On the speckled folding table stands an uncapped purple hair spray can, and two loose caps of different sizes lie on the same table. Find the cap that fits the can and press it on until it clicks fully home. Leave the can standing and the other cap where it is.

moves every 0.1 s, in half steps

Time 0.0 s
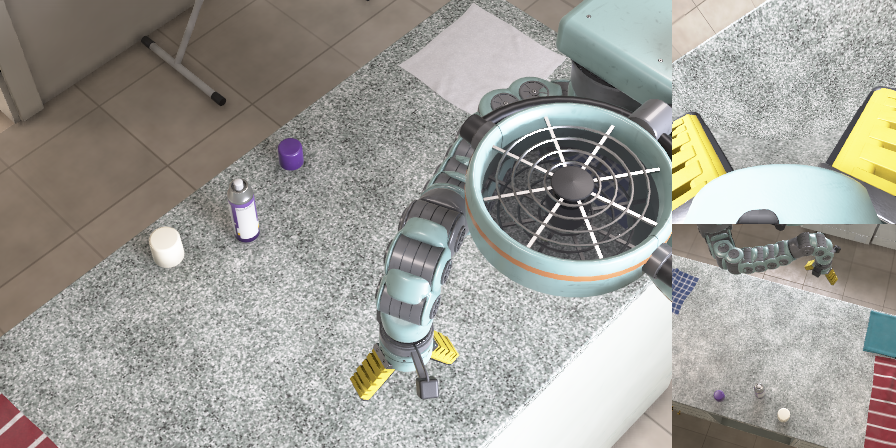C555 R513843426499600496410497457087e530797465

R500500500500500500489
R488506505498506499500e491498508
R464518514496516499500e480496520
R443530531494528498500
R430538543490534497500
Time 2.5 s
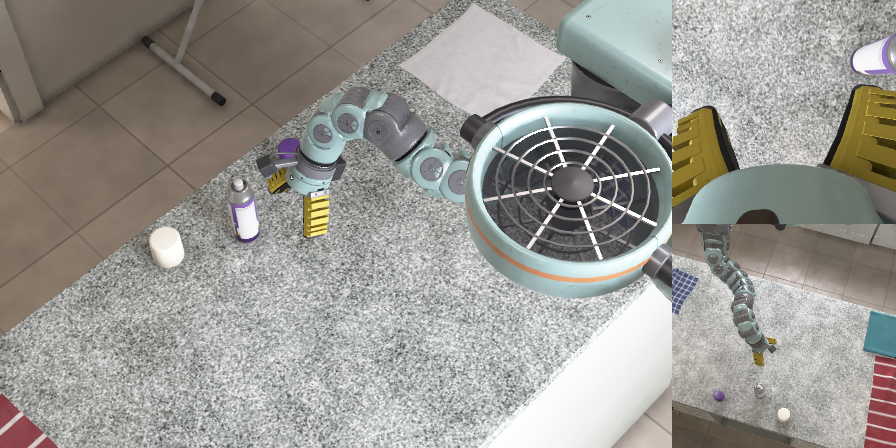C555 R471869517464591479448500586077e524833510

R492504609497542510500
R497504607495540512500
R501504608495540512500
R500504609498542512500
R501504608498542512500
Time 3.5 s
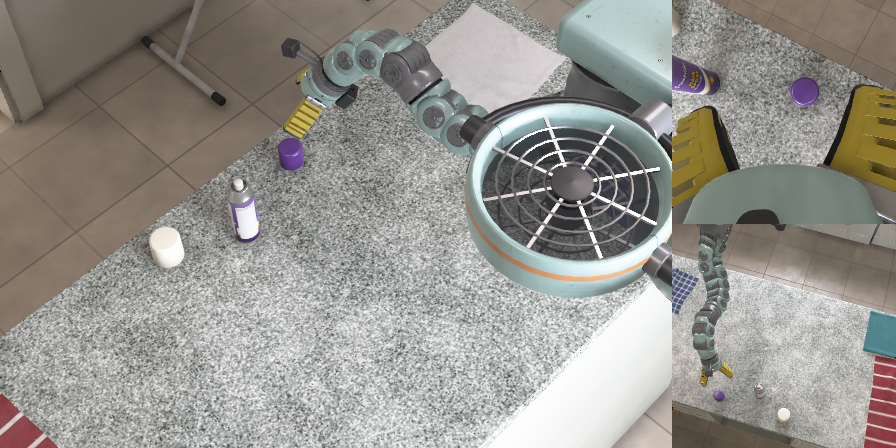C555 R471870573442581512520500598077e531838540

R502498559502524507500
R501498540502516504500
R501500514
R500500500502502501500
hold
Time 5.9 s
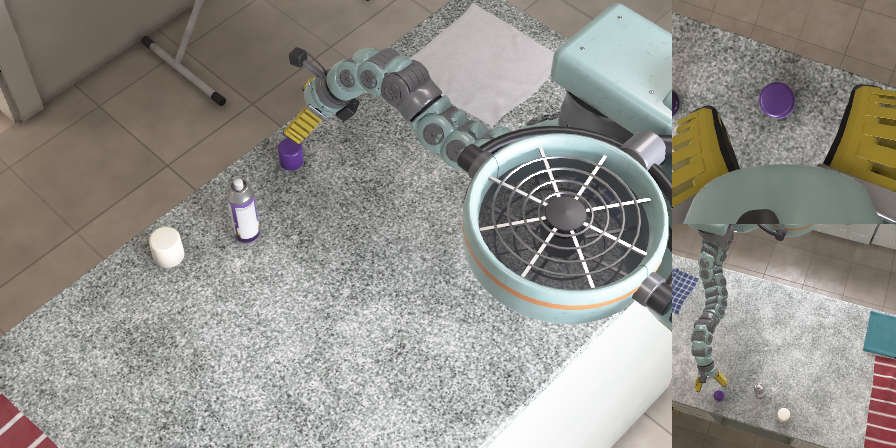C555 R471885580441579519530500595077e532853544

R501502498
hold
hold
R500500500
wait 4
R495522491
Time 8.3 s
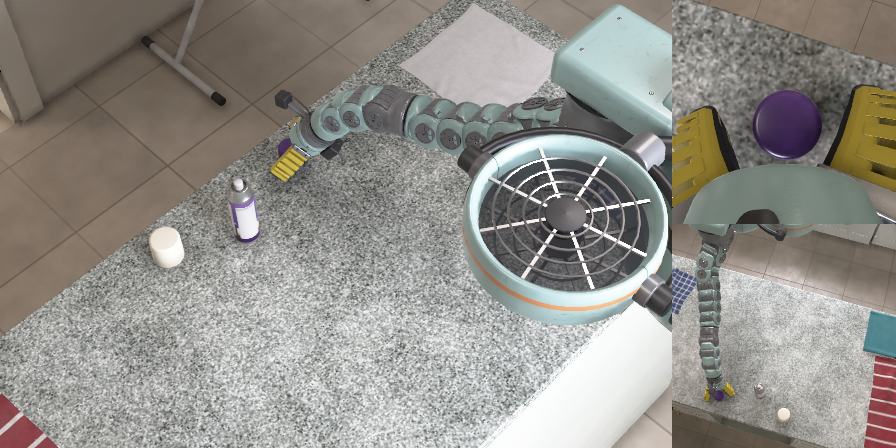C555 R464910578441579518530500595076e530857550

hold
R500500500500500500460
R500500500500500500461
hold
hold
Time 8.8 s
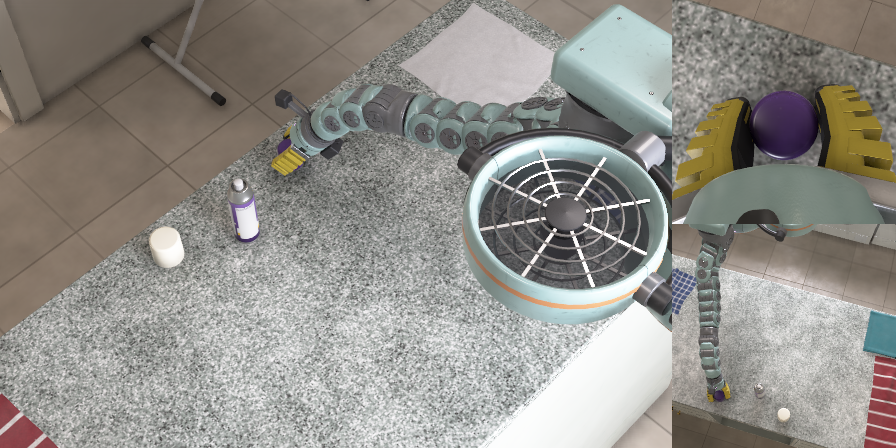C555 R464910578441579518530500595045e530857551

hold
hold
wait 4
R502502501
hold
hold
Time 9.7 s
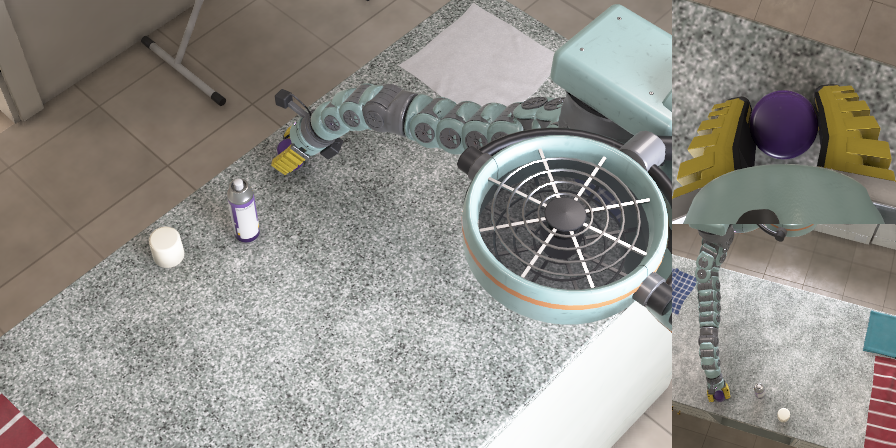C555 R464910578441579518530500595044e530857551

R501478490
R500454479500498500500
R496432465500492500500
R493418458500486500500
R493412450500482500500
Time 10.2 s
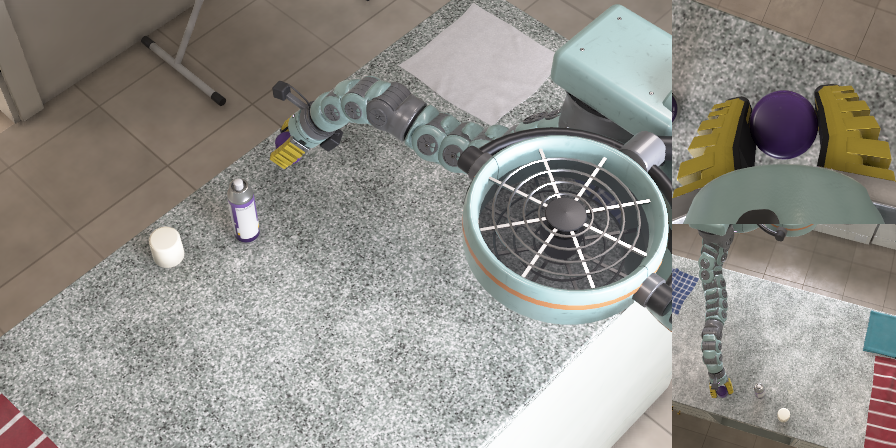C555 R464896572440579515525500597044e530857542

R491412443500480500500
R489416436498480499500
R488422427500480497500
R487432419500480497500
R487444416498480499500
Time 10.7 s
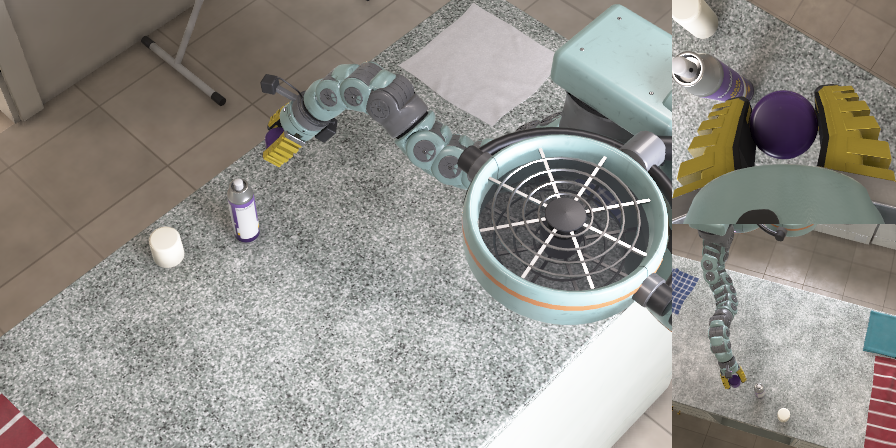C555 R461874554439579505507500600044e525847531

R487460419498482499500
R489474426500484500500
R490486440500488500500
R493494455500492500500
R497498476
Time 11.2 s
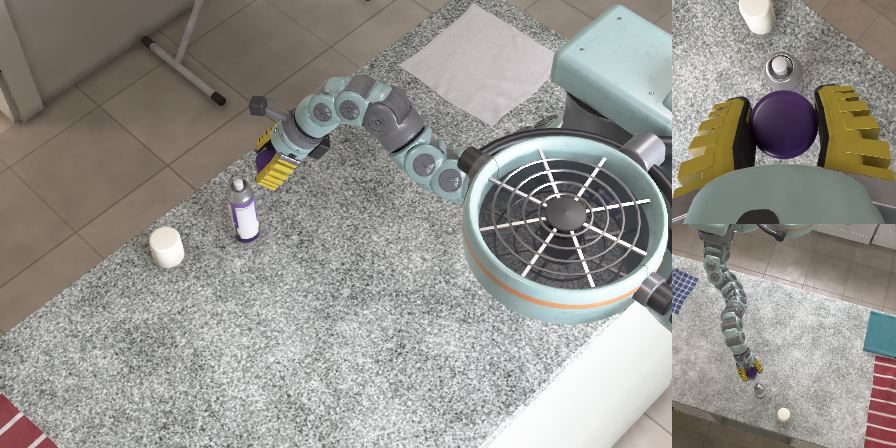C555 R459868537439579497495500600044e523844521

hold
R501502498
hold
R496500499
R475500502
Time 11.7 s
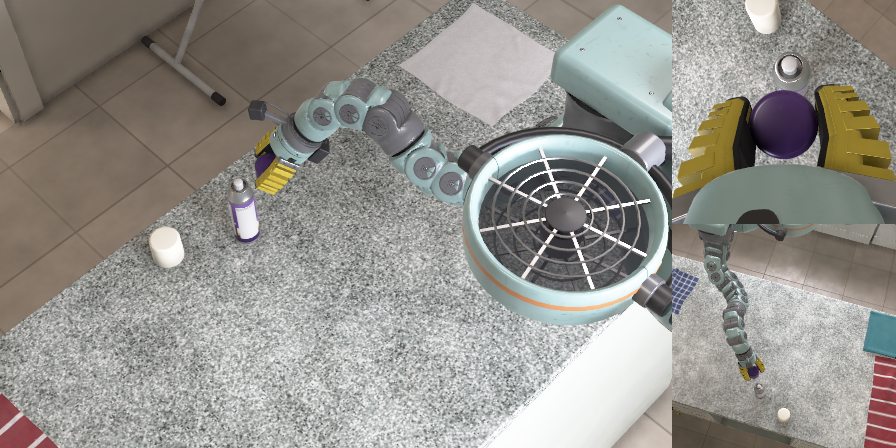C555 R458868535439579497494500600044e523844520

R454502505500498500500
R442506506
R442516506e471488544
R461526503e479506519
R483530501
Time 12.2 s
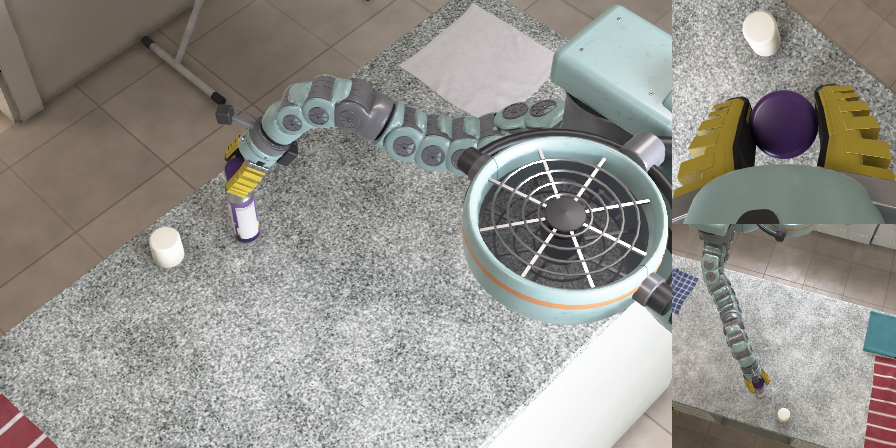C555 R445872537439579496493500600044e516840531

R496530499
R498524499
R500518500
R502514501
R500516500
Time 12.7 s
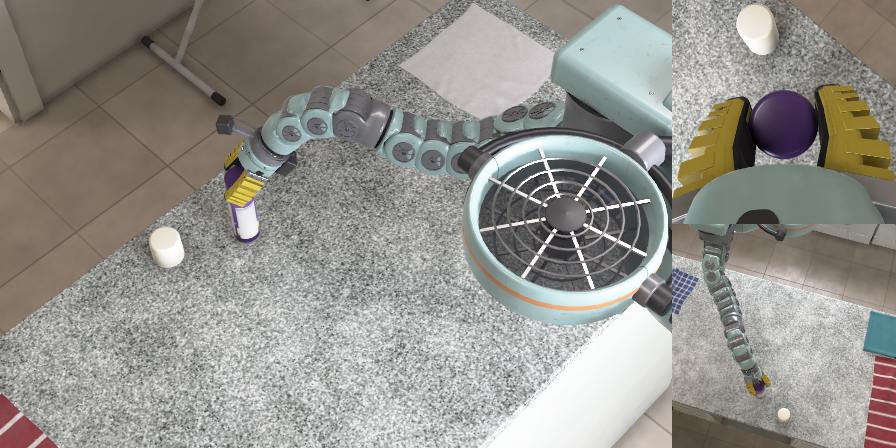C555 R445878537439579496493500600044e517843531

R502516501
R504520501
R506524500
hold
hold
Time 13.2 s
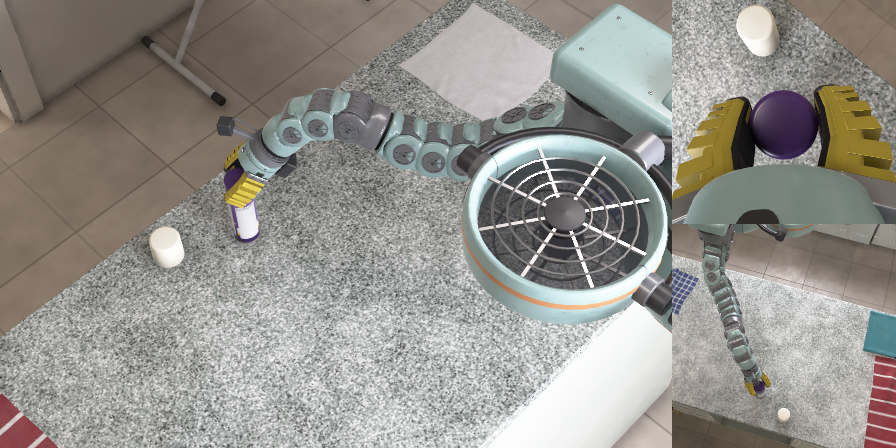C555 R445879537438578495493501600045e517845530

R504516501
R504508501
R503502500
R500496500
R500494500
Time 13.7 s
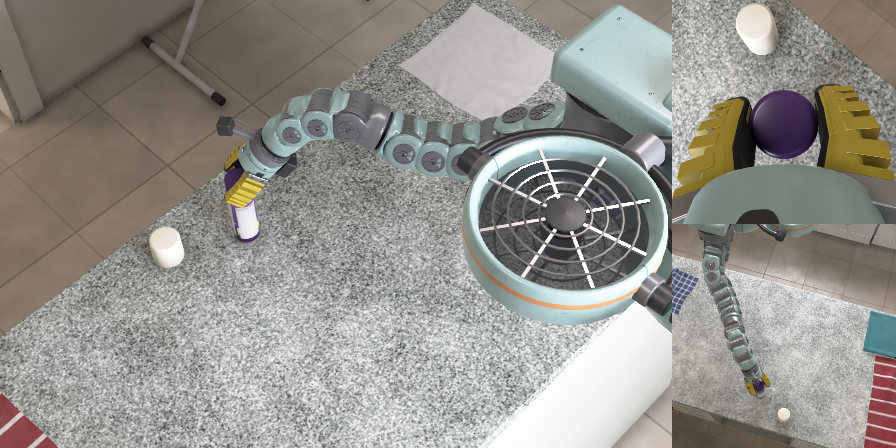C555 R445879537439579496493500600044e517844531

hold
hold
hold
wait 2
R499498502
R499496502
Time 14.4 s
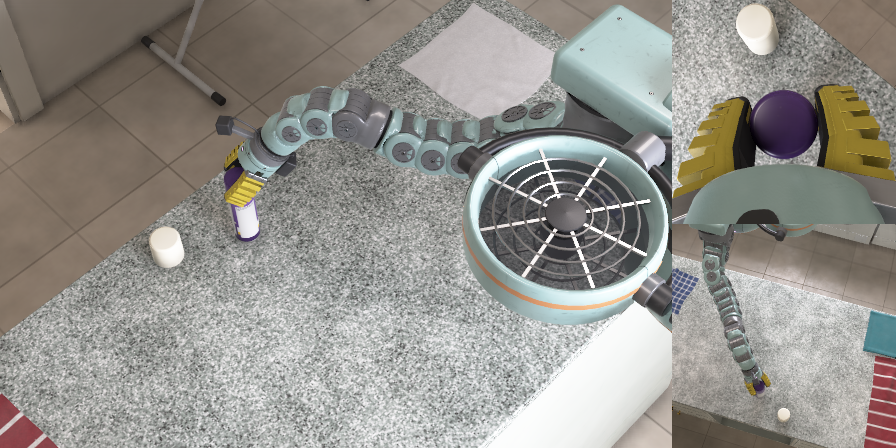C555 R445878537439579496493500600044e517843531

hold
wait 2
R500502500
R500506500500500500516
hold
hold
